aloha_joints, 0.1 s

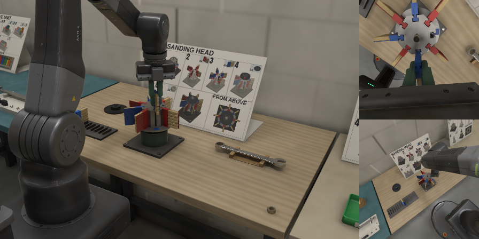R joints -8 25 100 0 55 145, 469 -11 180, 0 0 -100, 68 -74 0, 11. Torso joints 477. Base. Camera -416 -582 603, 79 44 -42, 49 -87 1
[-0.132, 0.432, 1.742, -0.001, 0.965, 2.533, 0.10, 0.477, 0.000, 0.000, 0.000]

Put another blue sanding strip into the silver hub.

[-0.132, 0.438, 1.743, -0.001, 0.958, 2.533, 0.00, 0.477, 0.000, 0.000, 0.000]
